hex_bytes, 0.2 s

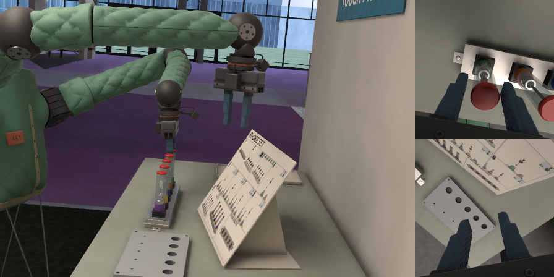R 82 193 1267, 0 100 0, 88 0 -48, 34. L -90 401 1765, 11 99 0, -4 0 -100, 42. Base. Camera 1375, 1 19 98, 100 -8 0

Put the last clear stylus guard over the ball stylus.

800800800800800800B0B8117D468B7FB7D58009E2800800800
